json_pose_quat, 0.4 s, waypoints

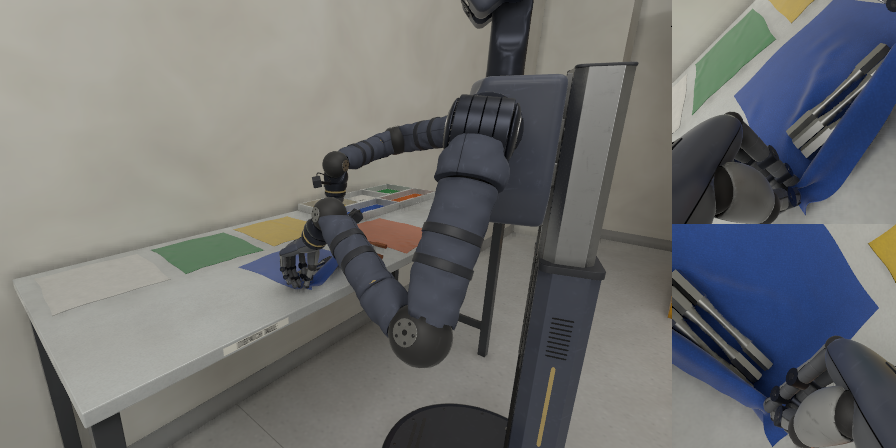R 424 -49 853, -59 5 -81, 81 -6 -59, 0, tips 14 44 123, 24 47 125, 3 48 126, -10 43 56, -22 42 51. L 442 144 816, 3 -1 -100, -92 39 -3, 0, tips 14 -37 125, 19 -50 125, 3 -49 126, -13 -47 122, -28 -49 109. Base. Camera 31 875 1211, 39 -87 -29, -91 -41 0
{"right": {"position": [0.424, -0.049, 0.853], "rotation": [0.227, -0.699, -0.645, 0.209], "gripper": 0.000, "thumb": [0.014, 0.044, 0.123], "index": [0.024, 0.047, 0.125], "middle": [0.003, 0.048, 0.126], "ring": [-0.010, 0.043, 0.056], "little": [-0.022, 0.042, 0.051]}, "left": {"position": [0.442, 0.144, 0.816], "rotation": [0.008, -0.553, 0.833, -0.014], "gripper": 0.000, "thumb": [0.014, -0.037, 0.125], "index": [0.019, -0.050, 0.125], "middle": [0.003, -0.049, 0.126], "ring": [-0.013, -0.047, 0.122], "little": [-0.028, -0.049, 0.109]}, "base": [0.000, 0.000, 0.000]}

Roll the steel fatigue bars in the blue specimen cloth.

{"right": {"thumb": [0.017, 0.058, 0.117], "index": [0.022, 0.041, 0.122], "middle": [0.005, 0.038, 0.120], "little": [-0.021, 0.042, 0.051]}, "left": {"position": [0.445, 0.144, 0.824], "rotation": [-0.004, -0.534, 0.845, 0.007], "thumb": [0.017, -0.059, 0.118], "index": [0.019, -0.037, 0.121], "middle": [0.004, -0.043, 0.123]}}
